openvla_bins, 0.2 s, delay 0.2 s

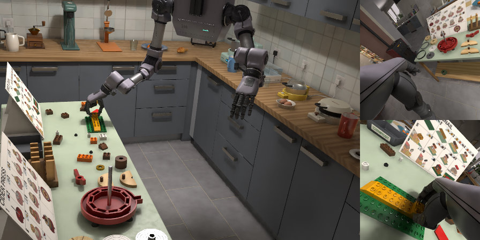R -462 -31 2066, -11 91 40, -97 -1 -26, 25, tips 12 25 124, 22 64 125, 5 66 124, -12 43 56, -28 40 51. L 234 -38 1522, -10 91 40, 42 -33 85, 96, tips 15 12 123, 26 -105 124, 5 -106 125, -16 -106 122, -40 -102 103. Base. Camera 1730, 10 -91 -40

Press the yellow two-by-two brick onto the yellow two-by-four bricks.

128 128 128 128 128 128 78 128 127 127 128 129 128 128 129 128 128 128 128 128 128 128 128 128 128 128 128 128 255 128 128 128 128 128 128 128 128 128 128 128 128 128 128 128 128 128 128
